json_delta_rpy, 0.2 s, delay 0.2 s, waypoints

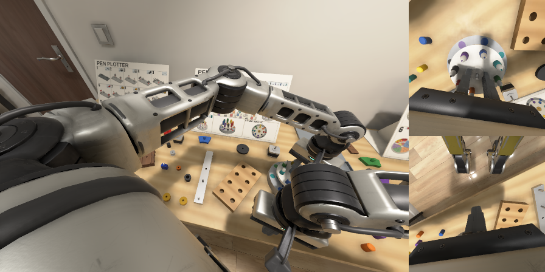R 255 -17 884, 0 0 -100, -24 97 0, 0. L 487 -39 852, 0 0 -100, 27 96 0, 26. Base. Head 40 45. Camera 102 52 1269, 54 45 -71, 64 -77 0

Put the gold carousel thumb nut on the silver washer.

{"right": {"rotation": {"roll": 0.5, "pitch": -0.4, "yaw": 0.0}}, "left": {"position": {"x": 0.0, "y": 0.0, "z": 12.0}, "rotation": {"roll": -0.1, "pitch": 0.0, "yaw": -0.5}, "grip": 0.32}}
